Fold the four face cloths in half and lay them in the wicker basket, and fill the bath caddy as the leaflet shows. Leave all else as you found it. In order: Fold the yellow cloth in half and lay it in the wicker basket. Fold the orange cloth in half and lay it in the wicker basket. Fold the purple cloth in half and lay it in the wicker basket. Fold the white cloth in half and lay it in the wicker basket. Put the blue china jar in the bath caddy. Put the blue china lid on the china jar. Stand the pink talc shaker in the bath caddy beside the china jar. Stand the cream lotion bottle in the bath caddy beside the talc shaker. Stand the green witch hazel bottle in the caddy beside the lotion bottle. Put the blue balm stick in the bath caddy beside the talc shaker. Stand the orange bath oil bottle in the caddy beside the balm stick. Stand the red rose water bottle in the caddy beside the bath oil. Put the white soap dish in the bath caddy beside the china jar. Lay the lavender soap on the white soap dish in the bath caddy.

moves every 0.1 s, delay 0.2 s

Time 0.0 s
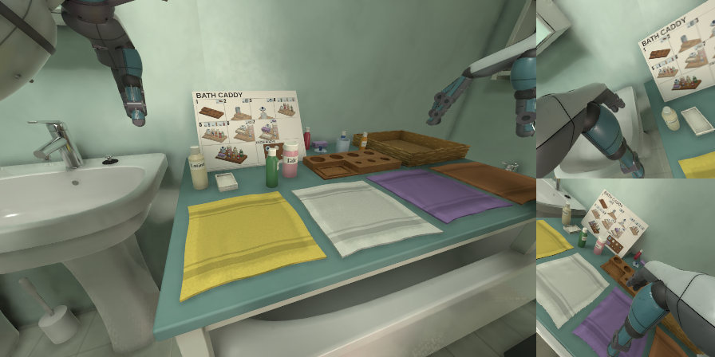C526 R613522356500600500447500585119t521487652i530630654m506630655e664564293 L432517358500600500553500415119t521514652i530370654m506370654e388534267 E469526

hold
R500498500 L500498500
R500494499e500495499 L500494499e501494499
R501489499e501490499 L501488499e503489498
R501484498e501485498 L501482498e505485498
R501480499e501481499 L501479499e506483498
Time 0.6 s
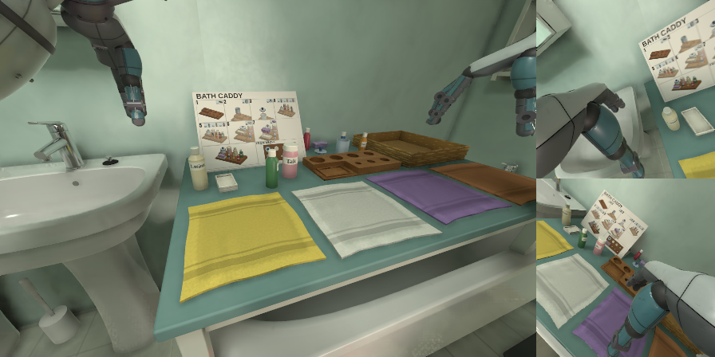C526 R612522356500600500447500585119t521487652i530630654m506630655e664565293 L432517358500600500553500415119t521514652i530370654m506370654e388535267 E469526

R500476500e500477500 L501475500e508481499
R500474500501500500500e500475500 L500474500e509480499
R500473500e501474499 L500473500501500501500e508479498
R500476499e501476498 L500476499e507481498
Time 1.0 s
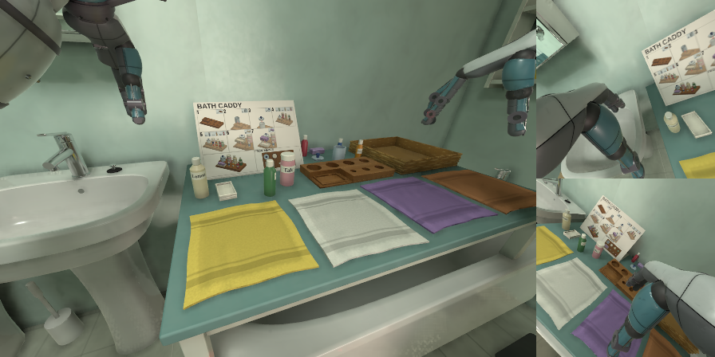C526 R611522358500600500447500585119t521487652i530630654m506630655e662566296 L431517361500600500552500415119t521514652i530370654m506370654e389537270 E469526

R500479499e501478498 L500479499e507482498
R500479500e501478497 L500480500e506481498
R500479501e502477498 L500479501e507481498
R500480500e501478498 L500479500e506481498
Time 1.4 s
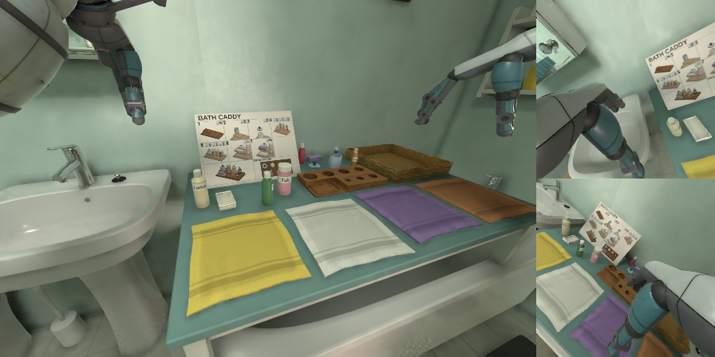C526 R609522361500600501447499585119t521487652i530630654m506630655e661565298 L429517364499600501552501415119t521514652i530370654m506370654e390538272 E469526

R500479500e501479498 L500479500e506482498
R500480500e501479498 L500480500e506482498
R500479500e501478498 L500480500e506482498
R500479500e501478498 L500479501e506481498
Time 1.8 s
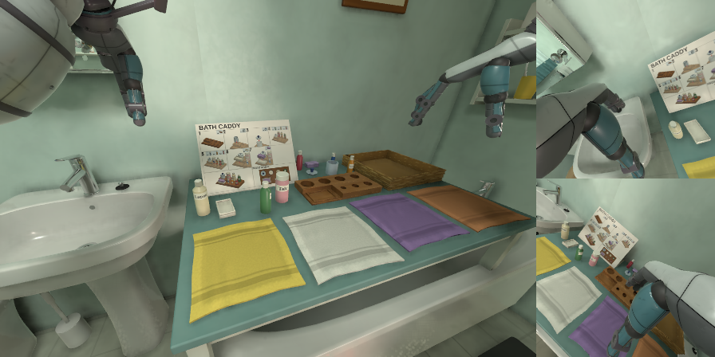C526 R608524364500600501447499585119t521487652i530630654m506630655e659567300 L427519367499600501552501415119t521514652i530370654m506370654e391541274 E469526

R499476500e501475499 L500476501e507479499
R499477500e501476499 L500478500e506480499
R500478501e501478499 L500479500e506481499
R500479501e500478500 L499479500500500500500e506482500
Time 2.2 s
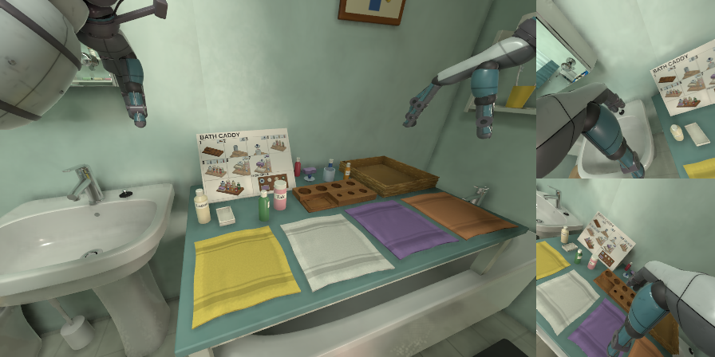C526 R606525367500600501447499585119t521487652i530630654m506630655e658568302 L426520369499600501552501415119t521514652i530370654m506370654e392544276 E469526

R500479501e500479500 L500480501e506482500
R500479500e500479500 L500479501e505481499
R500479500e500479500 L500479501e505480499
R500478500e500478500 L500479500e505480499
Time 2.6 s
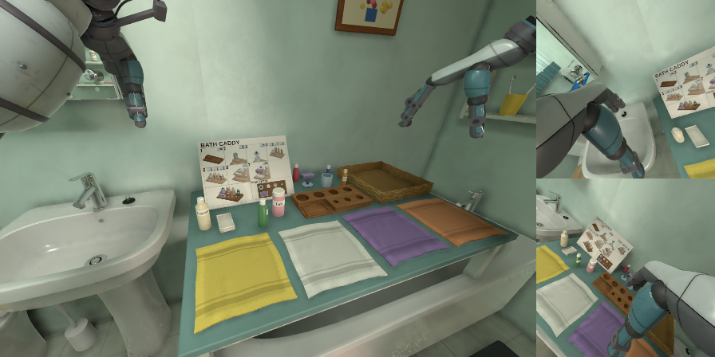C526 R604525369500600501447499585119t521487652i530630654m506630655e657568304 L424521372500600501552501415119t521514652i530370654m506370654e394545278 E469526

R500480501e500479500 L500481500e504482499
R499484501499500500500e499483501 L499484500500500500500e503484499
R499489501e498488501 L499490501e503489499
R499493501e498493502 L499494501
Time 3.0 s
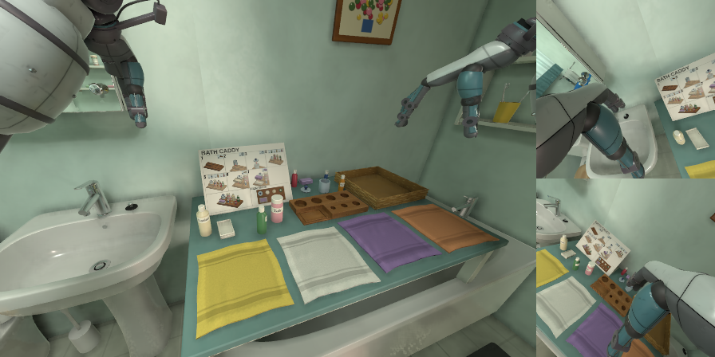C526 R603526371500600501447499585119t521487652i530630654m506630655e656568306 L423521374500600501552501415119t521514652i530370654m506370654e394546279 E469526

L500499501
L500502501499500500500
hold
hold
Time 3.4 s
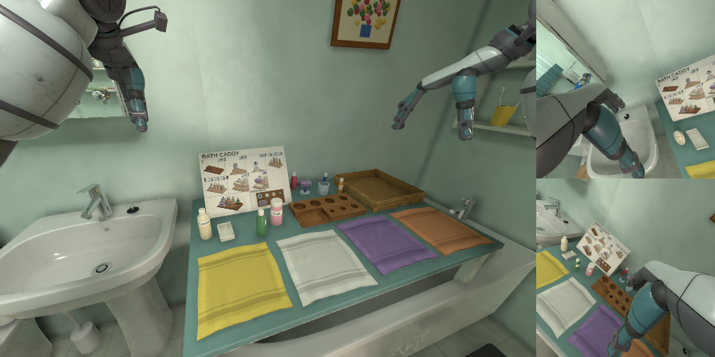C526 R603527372500600500447500585119t521487652i530630654m506630655e655569307 L422523375500600500552500415119t521514652i530370654m506370654e395547280 E469526

L500499499
E495501
R500500500 E475503
E443506
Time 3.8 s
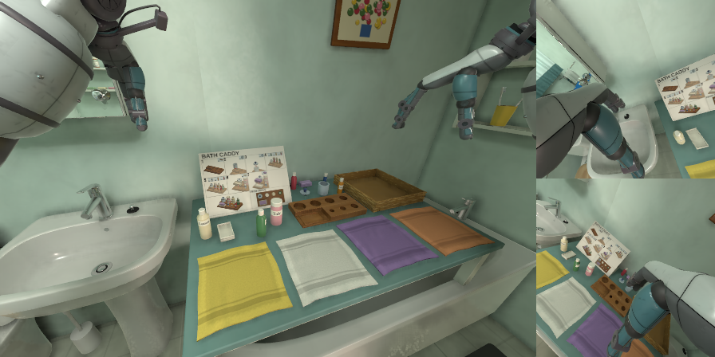C526 R603527372500600500447500585119t521487652i530630654m506630655e655568307 L422523375500600500552500415119t521514652i530370654m506370654e395547280 E469526

E409510
E382513
E370515
E375514
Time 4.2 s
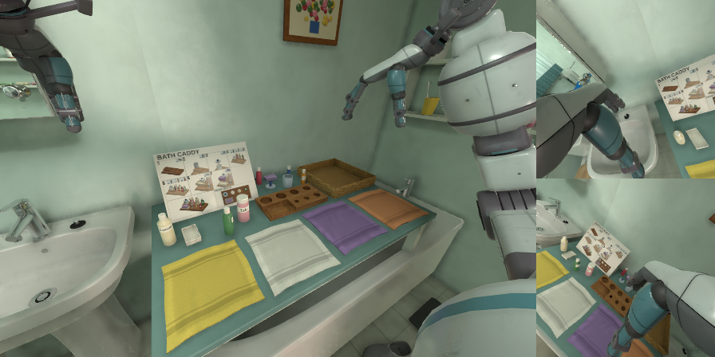C528 R564527392500600500428500569119t521487652i530630654m506630655e631568342 L389522350500600500572500430119t521514652i530370654m506370654e385546252 E454528

E396512
E430508
hold
hold
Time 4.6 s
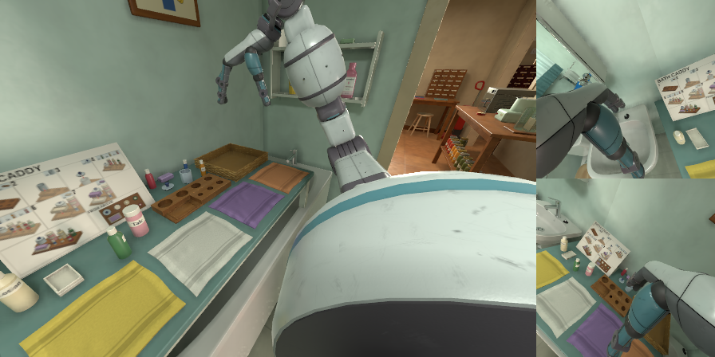C531 R476525401500600500403500526119t521487652i530630654m506630655e559567390 L343521279500600500597500474119t521514652i530370654m506370654e389545191 E425531

hold
hold
hold
hold
hold
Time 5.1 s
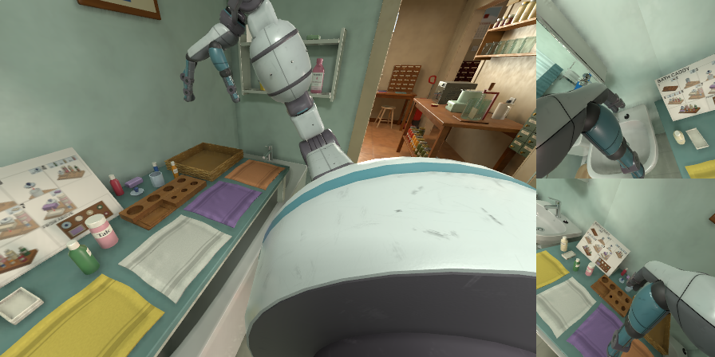C531 R462525398500600500402500517119t521487652i530630654m506630655e545566394 L340521265500600500598500482119t521514652i530370654m506370654e392545182 E420532

E510501
E532504
E564508
E596512
E625516
E644519
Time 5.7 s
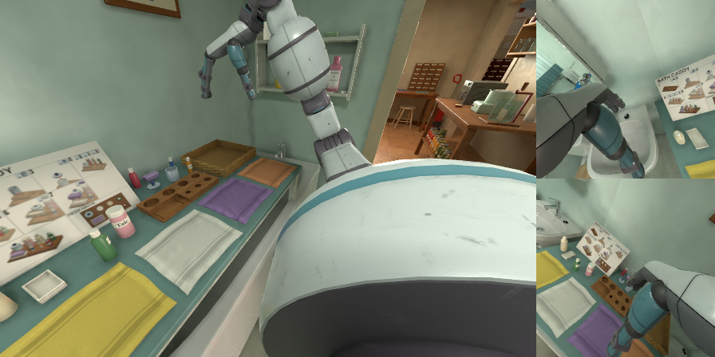C532 R480525401500600500404500528119t521487652i530630654m506630655e562566389 L345521282500600500596500472119t521514652i530370654m506370654e388544194 E426532

E654521
E652520
E639519
E616515
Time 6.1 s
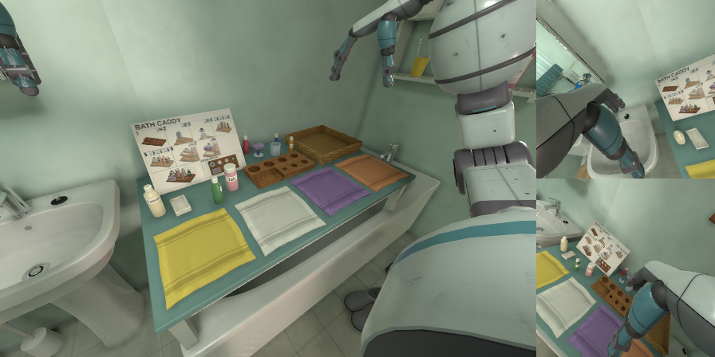C536 R563523393500600500428500569119t521487652i530630654m506630655e630565343 L388519350500600500572500431119t521514652i530370654m506370654e385543251 E454536

E585511
E550507
hold
hold
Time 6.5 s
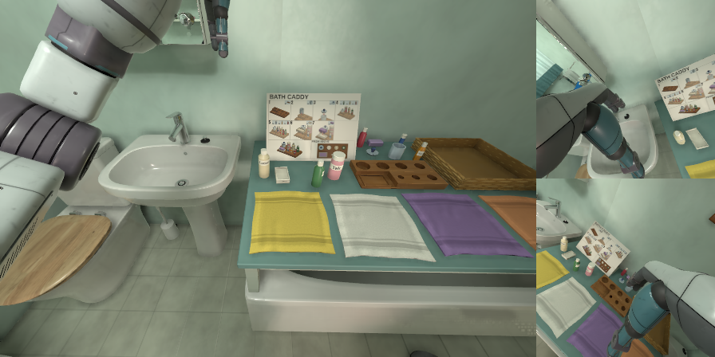C540 R648522328500600500481500598119t521487652i530630654m506630655e673563248 L480517395500600500519500402119t521514652i530370654m506370654e421541316 E490541

hold
hold
hold
hold
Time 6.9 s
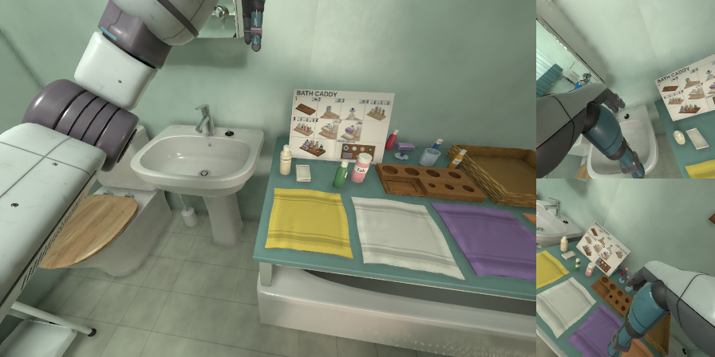C541 R655521316500600500489500599119t521487652i530630654m506630655e675563234 L494517396500600500510500401119t521514652i530370654m506370654e428541322 E494541

B499499499
B496495491
B491487478
B486479464
B481473454
B479471449
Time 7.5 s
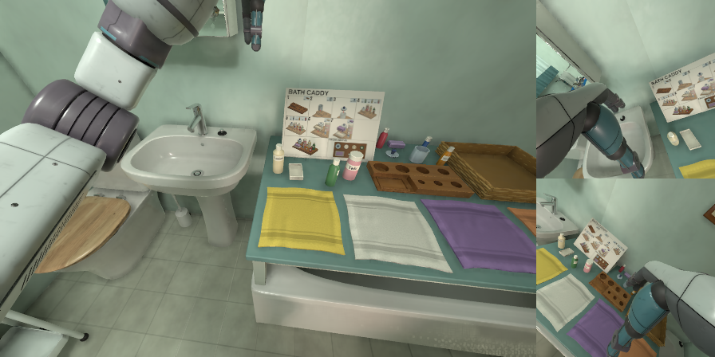C541 R655521316501600500489500599119t521487652i530630654m506630655e675562236 L494517396501600500510499401119t521514652i530370654m506370654e427541321 E494541

B479472451
B482476458
B487482469
B494491483
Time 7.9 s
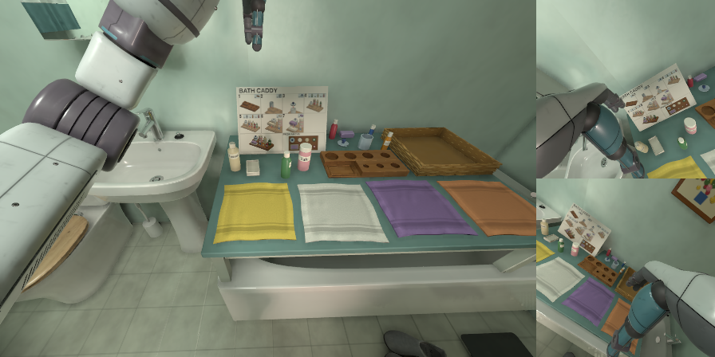C541 R655522316499600500489500599119t521487652i530630654m506630655e671563238 L494517396499600500510500401119t521514652i530370654m506370654e424541322 E494541

hold
hold
hold
L500499499500500499500
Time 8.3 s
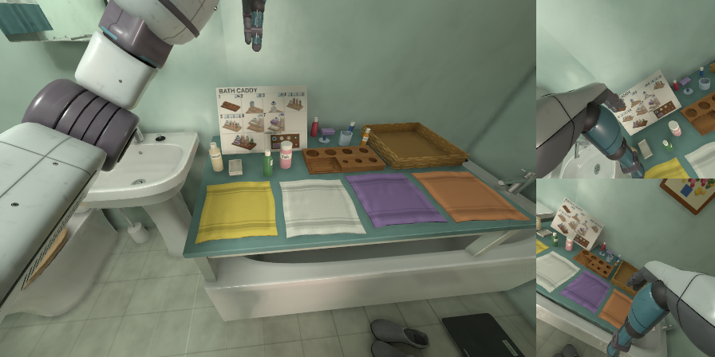C541 R655522316499600500489499599119t521486652i530630654m506630655e674563234 L494517396499600500510500401119t521514652i530370654m506370654e428541323 E494541

hold
hold
L500501501
hold
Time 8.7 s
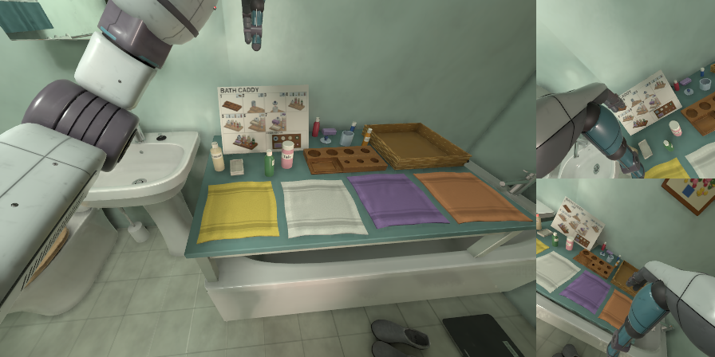C541 R655521316500600500489500599119t521486652i530630654m506630655e674563235 L494517396500600500510500401119t521514652i530370654m506370654e428541323 E494541

hold
hold
R490502502t500502501i500498501m500498500 L497502496t500498501i500502501m500502500e494500499
R477505507t500505501i500495501m500494500 L492504493t500495501i500505501m500506500e486502497
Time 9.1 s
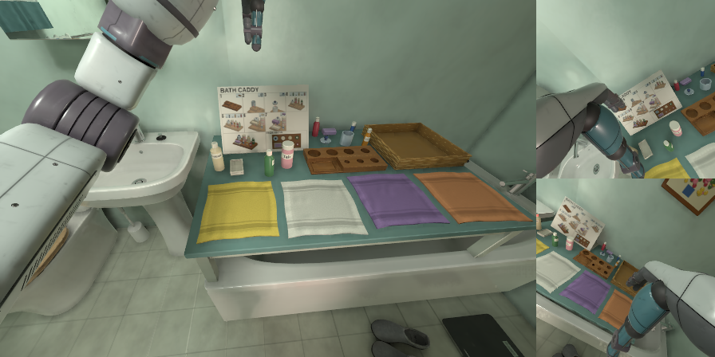C541 R655521316500600500489500599119t521486652i530630654m506630655e675562234 L494517396500600500511500401119t521514652i530370654m506370654e428541322 E494541

R462507514t500508501i500492501m500491500 L485508488t500492501i500508501m500509500e475503494
R452509519t500510501i500490500m500490500 L481510485t500490501i500510500m500510500e469502492
R448509521t500511500i500490500m500489500 L480511484t500489500i500510500m500511500e468501491
R449509520t500511500i500490500m500489500 L481512486t500489500i500510500m500511500e469502490
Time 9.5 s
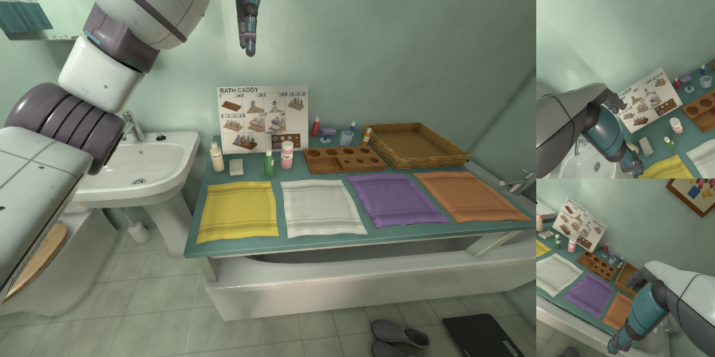C541 R646523319500600500489500599113t522491653i530624655m506625654e674561235 L491519393500600500511500401113t522509653i530376655m506375654e422542321 E494541

R451511518t500511500i500490500m500489500 L482513486t500489500i500510500m500511500e467499488
R452513517t500511500i500489500m500489500 L483513487t500489500i500511500m500511500e467498487
R453513515t500511500i500489500m500489500 L483513487t500489500i500511500m500511500e467496486
R454512515t500511500i500489500m500489500 L483514487t500490500i500511500m500511500e468496485
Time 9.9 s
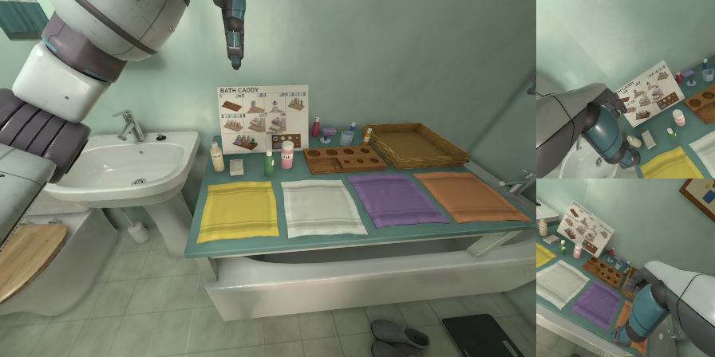C541 R623528328501600499489501599083t522506653i530609655m506610654e676551235 L482525386500600501511501401083t522494653i530391655m506390654e408543317 E494541

R455513515t500510500i500489500m500489500 L483514486t500490500i500511500m500511500e467495483
R455513515t500508500i500495500m500495500 L483515486t500492500i500505500m500505500e469496483
R456514514t500502500i500496500m500495500 L484515487t500498500i500504500m500504500e471496483
R457514513t500502500m500498500 L486515489t500498500m500502500e472492482
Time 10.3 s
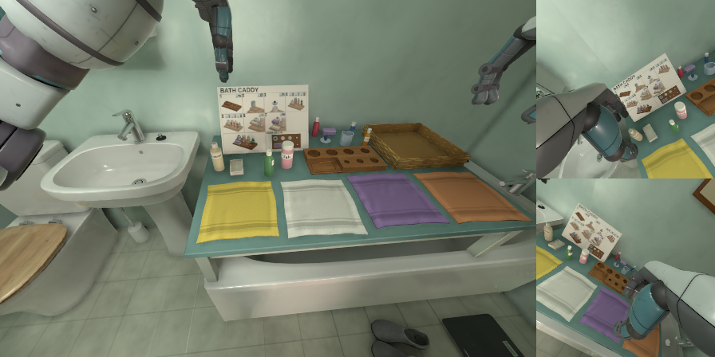C541 R603534334501600499489501599056t522519653i530596655m506596655e676536236 L475531380500600500511500401057t522481653i530404655m506404654e395541310 E494541

R459515514i500496500 L487514489i500503500e474491482
R459515515t500509499i500492499m500496499 L488515489t500491499i500508499m500504499e475493482
R459515515t499500500i500499500m500499500 L488516489t500499500i500500499m500501500e480499485
R460514514t500499500i500502500m500501500 L488516490i500498500
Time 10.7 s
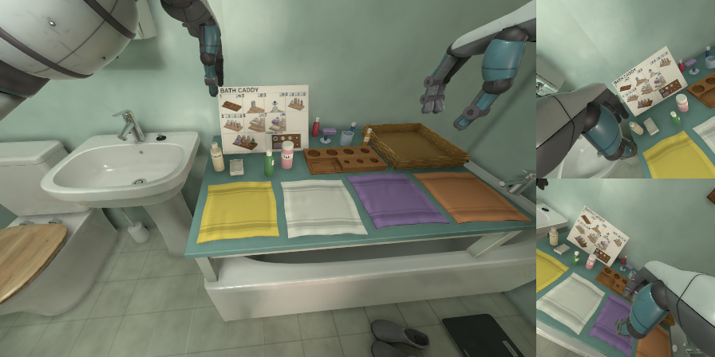C541 R587539339501600499489501599051t522522653i530593655m506593654e673517239 L470537376500600500511500401052t522479653i530407655m506406654e383538303 E494541

R462514514t500497500 L489517491m500498500
R464515514501501501500m500501500 L490517491m500499500
R466516514i500501500e478471526 L490517491500501500500
R466516513e477475527 L490516492
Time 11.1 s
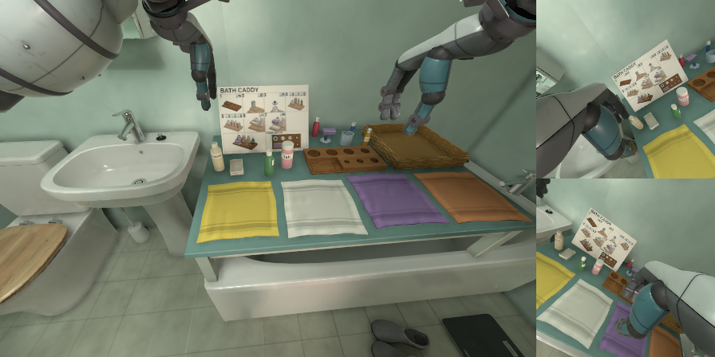C541 R569546345501600499490501599050t521523653i530592655m506593654e665498248 L464544371500600500511500401050t522477653i530407655m506407654e375539297 E494541

R467516512e477477526 L489516492
R468516511e476479526 L490517491
R468517510e475481527 L490517491
R468518510e474484528 L492518491
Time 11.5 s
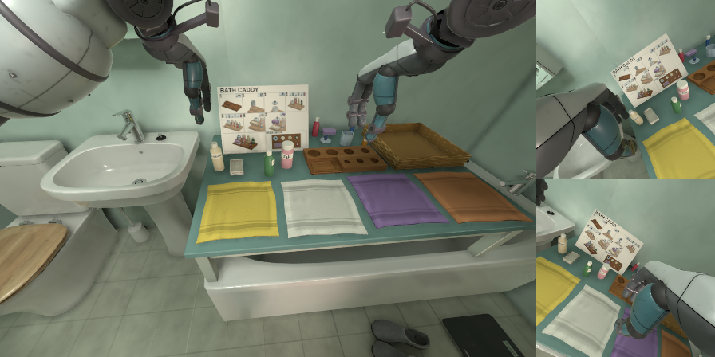C541 R554553350500600500490501600050t521523653i530593655m506593654e654486259 L460552367500600500510500400050t522477653i530407655m506407654e370544292 E494541

R470518510 L492518492
R472519510 L493519493
R474518509 L492519494
R475517508 L492520494
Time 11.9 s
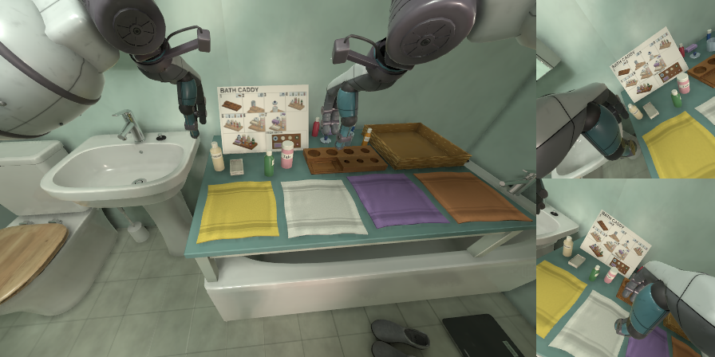C541 R541561355500600500490500600050t521523653i530593655m506593654e643478271 L456559364500600501510501400050t522477653i530407655m506407654e365548287 E494541

R476517508 L493519495
R477518507 L495519495e491506489
R478520507e483509527 L496519495
R479521506e489519529 L495520494
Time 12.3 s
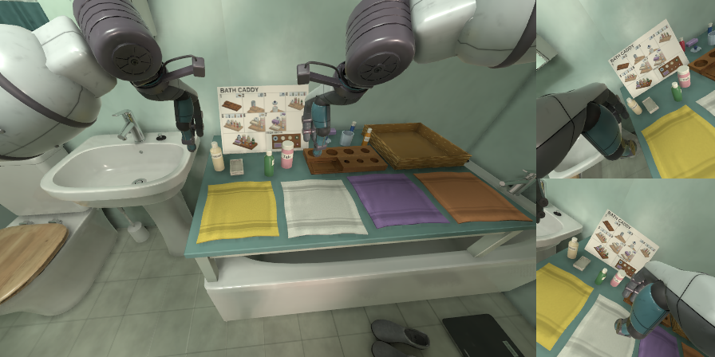C541 R530568358500600500490500600050t521523653i530593655m506593654e632475281 L453567361500600501510501400050t522477653i530407655m506407654e361553282 E494541

R480521506e492524528 L496521495
R481519505e492524526 L496521497
R481519504e492525525 L496521496
R482519503e491525524 L496520496
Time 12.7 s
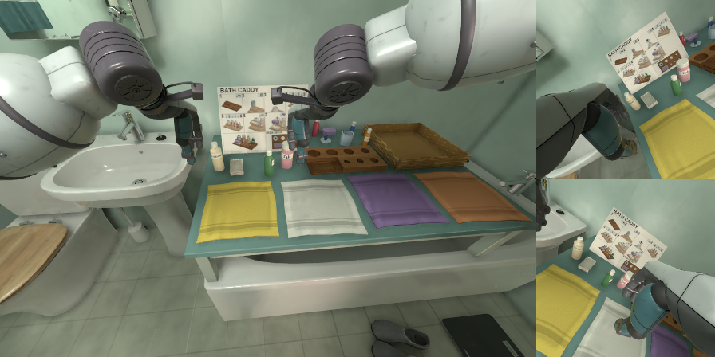C541 R523576360500600500490500600050t521523653i530593655m506593654e626480293 L452575359500600500510500400050t522477653i530407655m506407654e358556278 E494541

R484520502e490519520 L497520496
R485520501e491521519 L498518498
R486520501e493524519 L499519498e499515495
R487521501e492522518 L500520498e500517496
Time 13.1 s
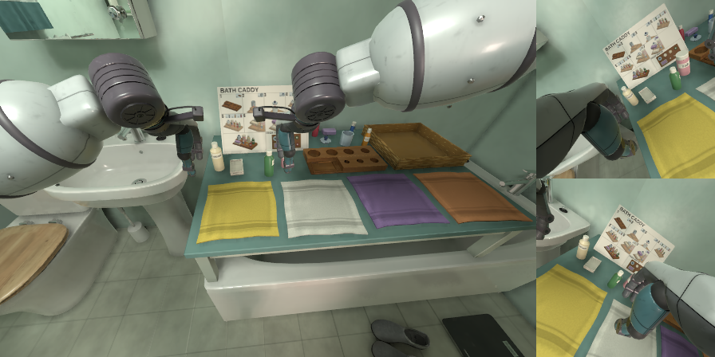C541 R514585362500600500490500600050t521523653i530593655m506593654e622490303 L450585358500600500510500400050t522477653i530407655m506407654e356560274 E494541

R488521502e492523516 L500521498
R489521501e495526515 L499520498500501500500
R490521500500501500500e493522514 L500521498
R491521500e492516512 L501521499
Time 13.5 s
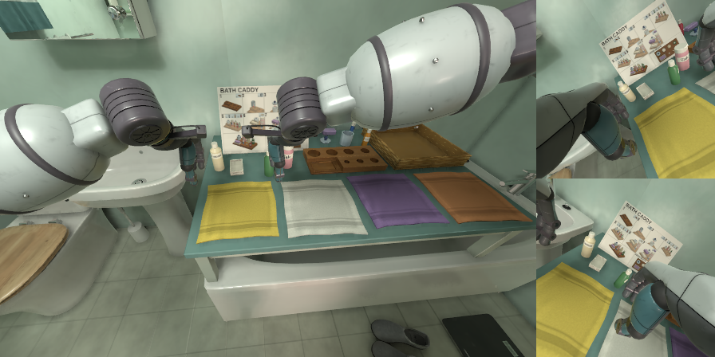C541 R509594362500600500490500600050t521523653i530593655m506593654e618499310 L450593357500600500510500400050t522477653i530407655m506407654e356565272 E494541

R491522500e493521512 L502524500
R491524500e497529512 L503526502
R492526500e496526511 L504527502
R494527501e494519509 L505527502
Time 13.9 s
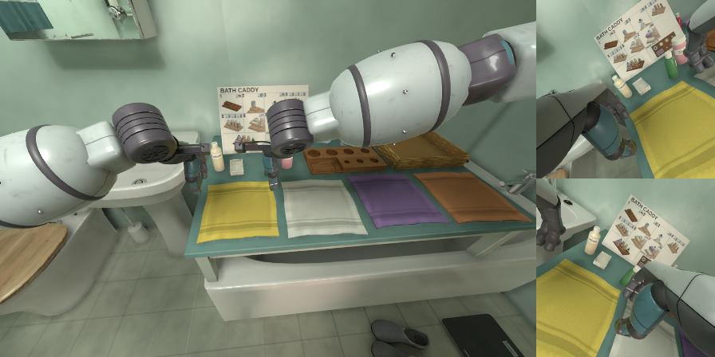C541 R505603362500600500491500600050t521523653i530593655m506593654e615508316 L450603357500600500509500400050t522477653i530407655m506407654e355569270 E494541

R495525500e492515508 L504525501
R497524498e496513506 L503524501
R499521498e498511504 L502519502
R501520498e500512503 L501520500
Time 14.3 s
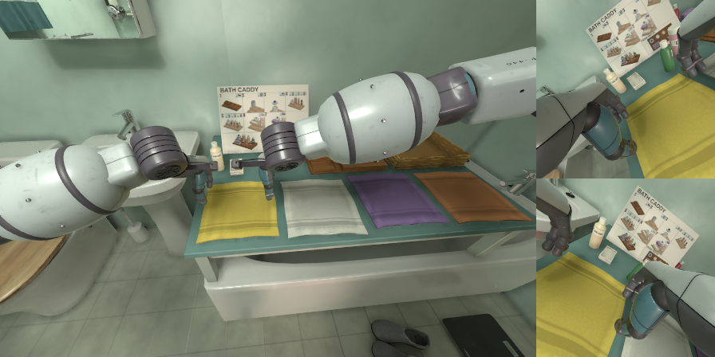C541 R502613362500600500491500600050t521523653i530593655m506593654e612517320 L452612357500600500509500400050t522477653i530407655m506407654e357574270 E494541

R501517499 L500518500
R501515500 L499516500
R501513500 L499513499
R500508501 L499508500
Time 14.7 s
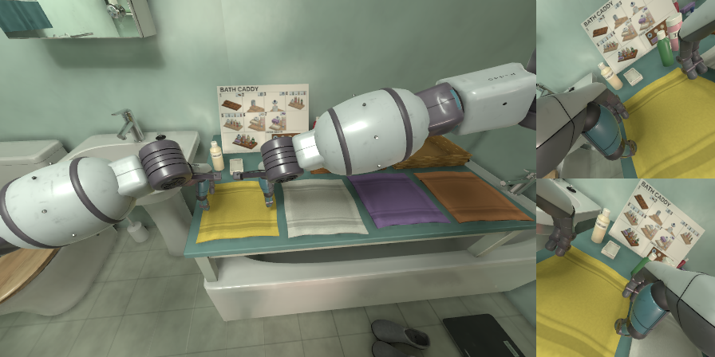C541 R502620362500600500491500600050t521523653i530593655m506593654e611521321 L452620358500600500509500400050t522477653i530407655m506407654e357577269 E494541

R500505500
hold
hold
hold
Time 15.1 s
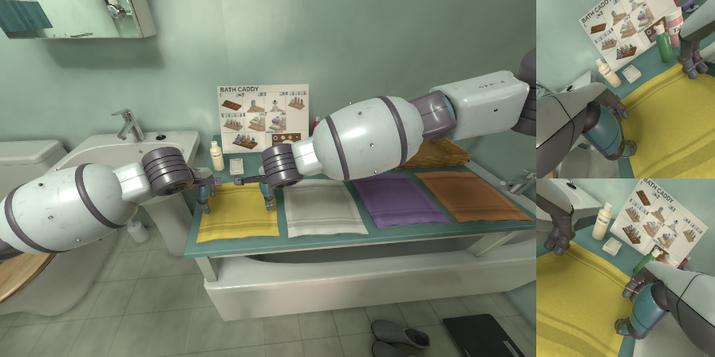C541 R502625362500600500491500600050t521523653i530593655m506593654e610524322 L452624358500600500509500400050t522477653i530407655m506407654e357579268 E494541

R499501500 L500502499
R499503500 L500504499
R499505500501499500500 L501506498
R498507499 L501506498501500500500
R498507499501500501500 L501507498
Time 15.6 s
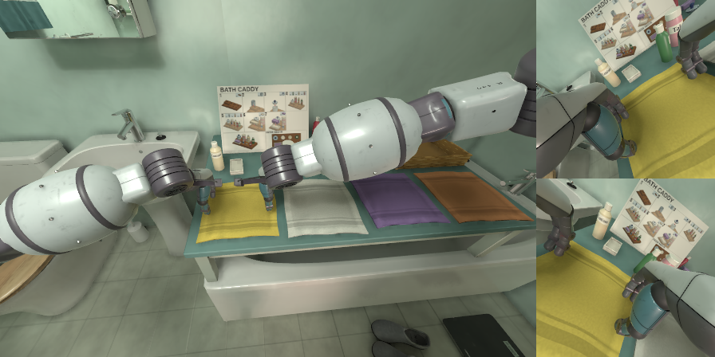C541 R502625362500600500491500600050t521523653i530593655m506593654e610524322 L452625357500600500509500400050t522477653i530407655m506407654e357580268 E494541

R498506500 L500508499e500501497
R499505500501500500500 L500507499e500499498
R499504500 L500504499501499500500
hold
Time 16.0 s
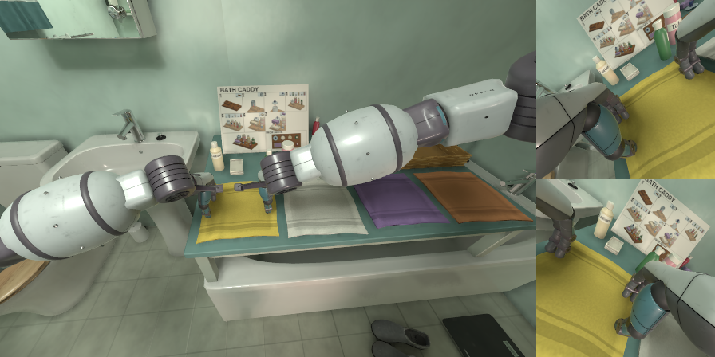C541 R501629362499600502491498600050t521523653i530593655m506593654e610527323 L452629357500600501509501400050t522477653i530407655m506407654e357582267 E494541

L500500500500500500500
hold
hold
Rt500503500i500496500m500497500 Lt500496500i500504500m500503500
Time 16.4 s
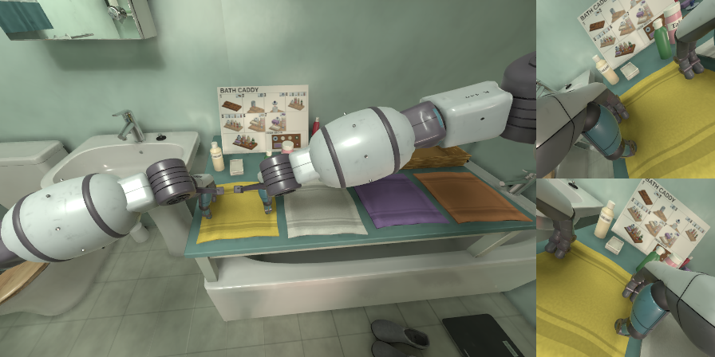C541 R501630362500600502491498600049t521523653i530593655m506593654e609527324 L452629357500600501509501400050t522477653i530407655m506407654e357582267 E494541

Rt500504500i500495500m500495500 Lt500494500i500505500m500504500
Ri500495500 Li500505500m500504500
Rt500504500i500495500m500495500 Lt500495500i500505500m500504500
Ri500495500m500495500 Lt500496500i500505500m500504500
Rt500504500i500495500 Lt500496500i500505500m500504500
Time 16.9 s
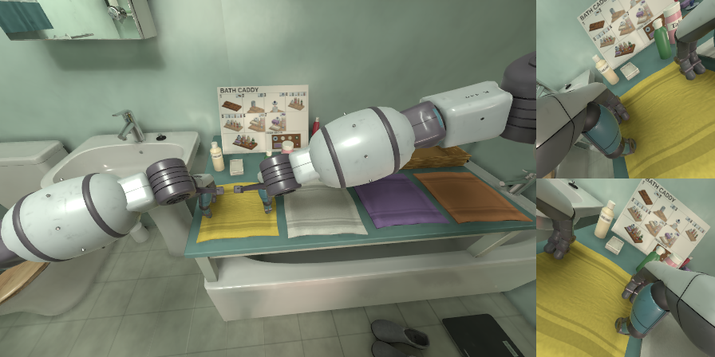C541 R501630362500600502491498600043t521526653i530589655m506589654e609527324 L453629357500600501509501400042t522473653i530411655m506410654e357582267 E494541

Rt500504500i500494500m500495500 Lt499495500i500505500m500504500
Rt500504500i500494500m500496500 Lt499495500i500505500m500504500
Rt500504500i500494500m500496500 Lt500495500i500506500m500504500
Rt500504500i500494500m500496500 Lt500495500i500506500m500504501
